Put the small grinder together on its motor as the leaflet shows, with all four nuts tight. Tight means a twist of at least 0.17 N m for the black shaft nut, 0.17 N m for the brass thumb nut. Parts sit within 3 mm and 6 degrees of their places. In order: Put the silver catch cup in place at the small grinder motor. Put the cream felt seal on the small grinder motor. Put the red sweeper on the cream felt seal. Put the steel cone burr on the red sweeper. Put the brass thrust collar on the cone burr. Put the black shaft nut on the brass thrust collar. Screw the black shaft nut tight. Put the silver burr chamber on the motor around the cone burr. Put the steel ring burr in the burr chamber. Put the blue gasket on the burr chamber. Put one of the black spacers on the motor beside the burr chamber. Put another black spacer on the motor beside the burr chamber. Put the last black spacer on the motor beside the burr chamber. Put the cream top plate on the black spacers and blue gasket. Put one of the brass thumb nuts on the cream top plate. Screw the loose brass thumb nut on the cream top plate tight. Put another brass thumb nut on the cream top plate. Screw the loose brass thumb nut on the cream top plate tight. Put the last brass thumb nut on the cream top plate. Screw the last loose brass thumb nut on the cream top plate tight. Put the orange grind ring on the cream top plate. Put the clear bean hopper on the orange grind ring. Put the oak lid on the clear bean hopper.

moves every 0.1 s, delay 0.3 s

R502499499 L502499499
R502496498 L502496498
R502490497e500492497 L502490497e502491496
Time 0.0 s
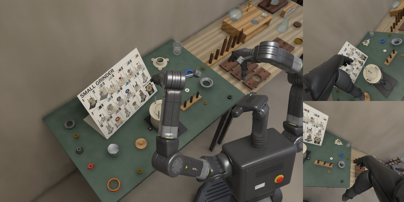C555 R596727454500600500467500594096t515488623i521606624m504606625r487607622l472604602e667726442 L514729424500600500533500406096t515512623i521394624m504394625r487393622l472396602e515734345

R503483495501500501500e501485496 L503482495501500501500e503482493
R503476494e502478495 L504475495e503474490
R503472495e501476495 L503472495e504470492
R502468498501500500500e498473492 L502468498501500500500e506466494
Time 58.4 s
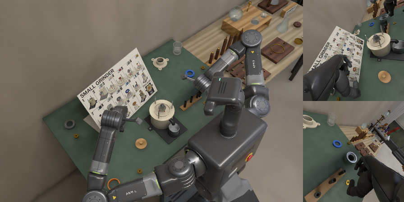C555 R568794472500600500550500587020t516522606i517571607m506543574r490540566l479539559e616719488 L466768407500600500492500400030t516484607i516422608m506456574r490460566l479461560e449750313

R508510496500520500500
R508510496500520500500
R508510497500521500500
R508510497500521500500
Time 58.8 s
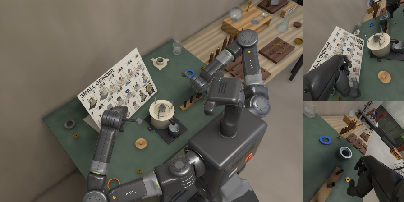C555 R571799470500600500572500569020t516522606i517571607m506543574r490540566l479539559e613721489 L466768407500600500492500400030t516484607i516422608m506456574r490460566l479461560e449750313

R508511497500521500500
R508513497500520500500
R507518497500515500500e499510502
R505522498500511500500e497512502
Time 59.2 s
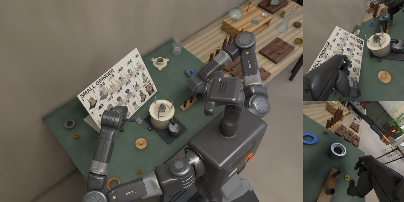C555 R573803469500600500588500547020t516522606i517571607m506543574r490540566l479539559e612724490 L466768407500600500492500400030t516484607i516422608m506456574r490460566l479461560e449750313

R503518499e497509502
R501509499
hold
R500500500
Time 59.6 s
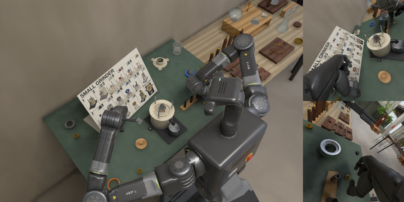C555 R576808468500600500596500528020t516522606i517571607m506543574r490540566l479539559e612729490 L466768407500600500492500400030t516484607i516422608m506456574r490460566l479461560e449750313

hold
R501500500
hold
hold
hold
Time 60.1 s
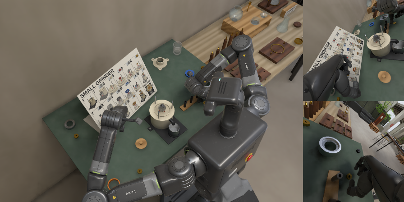C555 R576812468500600500597500525020t516522606i517571607m506543574r490540566l479539559e611730491 L466768407500600500492500400030t516484607i516422608m506456574r490460566l479461560e448750313

hold
R501499499 L502499501
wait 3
R502507500
R503515500
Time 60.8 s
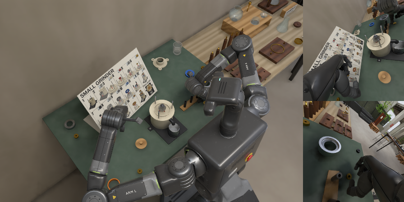C555 R576812468500600500597500525020t516522606i517571607m506543574r490540566l479539559e611730491 L467768408500600500492500400030t516484607i516422608m506456574r490460566l479461560e448750314

R503518499
R502513499
R501507500
R501503500
hold
